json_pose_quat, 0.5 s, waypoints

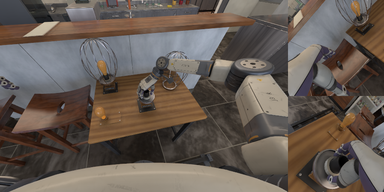R 527 -28 115, 0 0 -100, -37 93 0, 51, tips 13 15 124, 21 80 125, 3 80 126, -12 73 121, -28 75 109. L 338 495 336, 0 0 -100, -100 0 0, 96, tips 15 12 123, 21 -106 124, 4 -106 125, -13 -107 122, -28 -104 102. Base. Head -1 51. Camera 126 -1 602, 63 -1 -78, -2 -100 0
{"right": {"position": [0.527, -0.028, 0.115], "rotation": [0.002, 0.188, -0.982, -0.001], "gripper": 0.051, "thumb": [0.013, 0.015, 0.124], "index": [0.021, 0.080, 0.125], "middle": [0.003, 0.080, 0.126], "ring": [-0.012, 0.073, 0.121], "little": [-0.028, 0.075, 0.109]}, "left": {"position": [0.338, 0.495, 0.336], "rotation": [0.000, 0.707, -0.707, 0.000], "gripper": 0.096, "thumb": [0.015, 0.012, 0.123], "index": [0.021, -0.106, 0.124], "middle": [0.004, -0.106, 0.125], "ring": [-0.013, -0.107, 0.122], "little": [-0.028, -0.104, 0.102]}, "base": [0.000, 0.000, 0.000], "head": [-0.022, 0.891]}

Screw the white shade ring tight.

{"right": {"position": [0.529, -0.030, 0.114], "rotation": [-0.003, 0.578, -0.816, 0.001], "gripper": 0.066, "thumb": [0.015, 0.006, 0.124], "index": [0.021, 0.087, 0.125], "middle": [0.004, 0.087, 0.126], "ring": [-0.012, 0.087, 0.121], "little": [-0.027, 0.087, 0.109]}}
